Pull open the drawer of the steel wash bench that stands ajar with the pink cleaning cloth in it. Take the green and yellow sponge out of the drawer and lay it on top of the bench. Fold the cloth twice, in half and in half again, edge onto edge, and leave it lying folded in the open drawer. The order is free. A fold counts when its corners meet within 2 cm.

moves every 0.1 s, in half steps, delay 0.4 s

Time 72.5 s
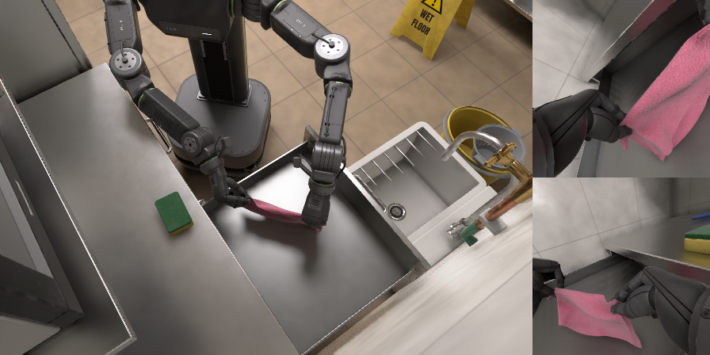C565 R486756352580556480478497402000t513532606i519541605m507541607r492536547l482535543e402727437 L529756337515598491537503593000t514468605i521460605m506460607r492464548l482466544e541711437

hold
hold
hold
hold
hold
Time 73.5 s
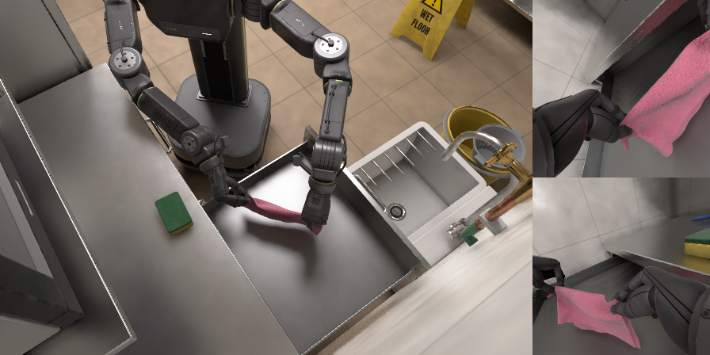C565 R486755352581556480478497402000t513532606i519541605m507541607r492536547l482535543e402726437 L529754337515598491537503593000t514468605i521460605m506460607r492464548l482466544e540710436

hold
hold
hold
R499502517500500504500 L502506520
R502506531499500506500 L507514540
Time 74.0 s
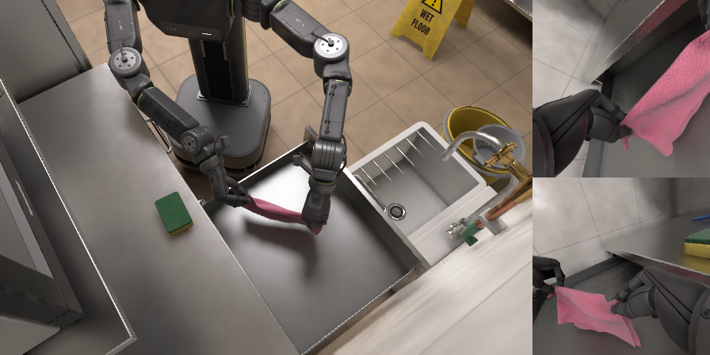C565 R486755352581556480478497402000t513532606i519541605m507541607r492536547l482535543e402727437 L529754337515598491537503593000t514468605i521460605m506460607r492464548l482466544e540710436

R505510544500500509500 L511522559
R509512550502500512500e480512500 L513524567t500489497
R510514548502500512500 L510526568t500487496i497506498m498507496
R508514543502500510500 L509524560t500486495i496507497r500500499
R506510531 L505516544t500484494i496508497m498509495l500499499
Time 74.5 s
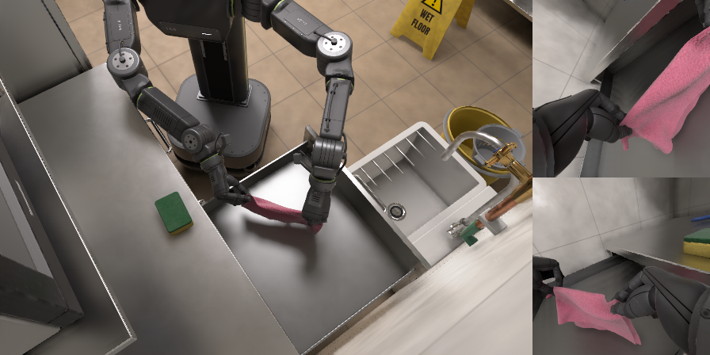C565 R486756354579557480478496403000t513532606i519541605m507541607r492536547l482535543e401727437 L530755340515598491537503593000t514468605i521460605m506460607r492464548l482466544e542710438

Lt501483493i496509496
R499500508501500503500 Lt501482493m499509494
Lt501486495i497507497m500507496
Lt500490497i498505498m500505497
R498498504 Ll501500501
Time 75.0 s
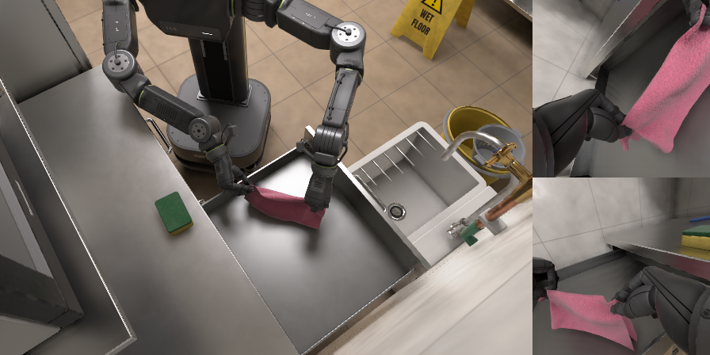C565 R488759362576562480478496403000t513532606i519541605m507542607r492536547l482535543e398728437 L532760351515598491537503593000t513468605i520460605m505460606r492464548l481465543e552711448

Lr500500501l501501501
hold
hold
hold
hold
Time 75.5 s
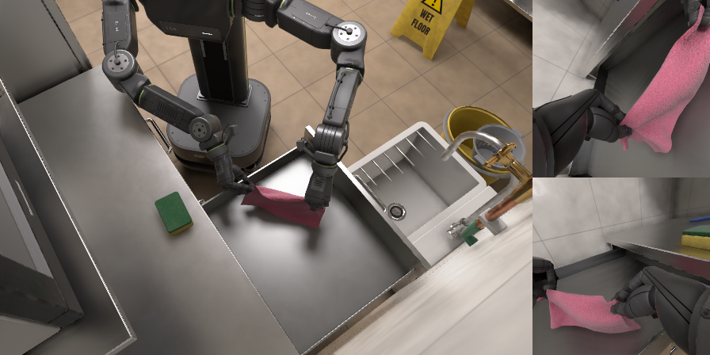C565 R488759362575563481478496402000t513532606i519541605m507542607r492536547l482535543e398728437 L532760351515598491537503593000t513468605i521459605m505460607r492464547l482465543e552712449

hold
hold
hold
hold
hold
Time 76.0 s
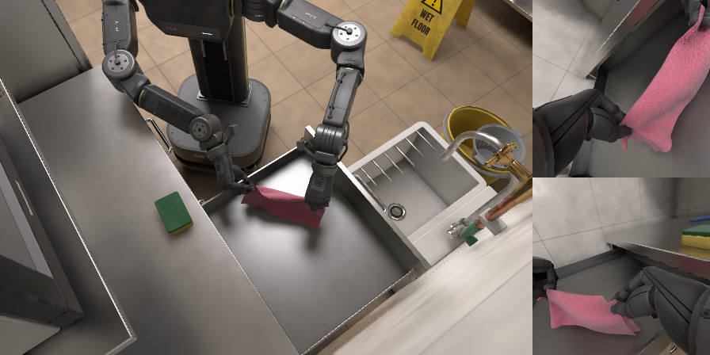C565 R488759362575563481478496402000t513532606i519541605m507542607r492536547l482535543e398728437 L532760351515598491537503593000t513468605i521459605m505460606r492464548l482466544e552712449

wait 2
R496500489500500496500 L497508488
R493500477499500493500 L494518473
R490504467499500493500 L492532464
R489508469499500493500 L491540466i498506498
R493514477 L490548474t500488496i498507497m499507496
R494518484 L490552483t500486495r500500499
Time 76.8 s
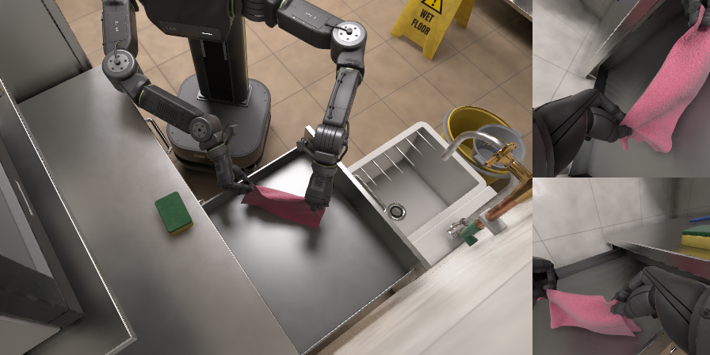C565 R488759362575563481478496402000t513532606i519541605m507542607r492536547l482535543e398728437 L532760351515598491537503593000t513468605i521459605m505460606r492464548l482466544e552712448

R496522489 L490554489t500490497i498505498m500506497e477516477
R496528494 L491556492
R496532498 L489554495
R497532501 L493552497r500500501
R499522502 L494536499
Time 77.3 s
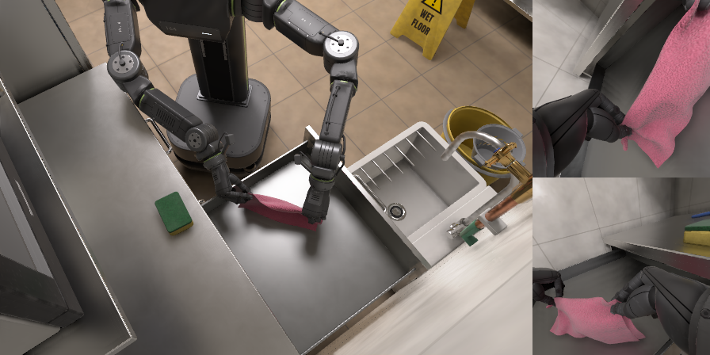C565 R487761356578560481478497402000t513532606i519541605m507542607r492536547l482535543e401730438 L531768345515599492537502593000t513468605i521460605m505460606r492464548l482466544e547714442

R498512504 L496520500
R498504504
hold
hold
hold
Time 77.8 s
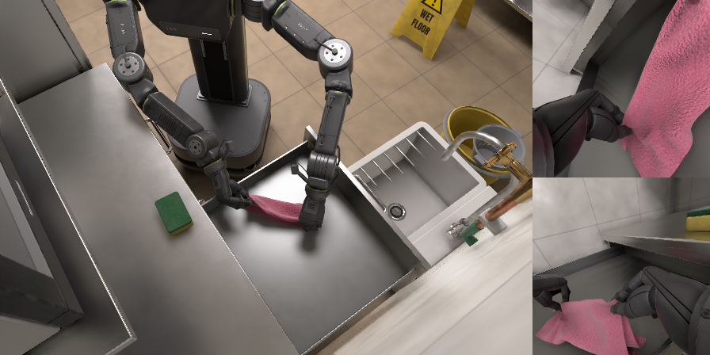C565 R487767355578560481478497402000t513532606i519541605m507542607r492536547l482535543e403733439 L529779343515598491537502593000t514468605i521460605m507460607r492464548l482466544e544718439

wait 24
R499496506501498503500 L501488518499492502500
R500496511501496507500 L505480533499486502500
R501494513501494507500 L508478547500480500500
R500494515501494507500 L507484553500476500500t500488496i497505498
R501494513499494506500 L506492557500474500500t500487496i497506498m498507496r500500499
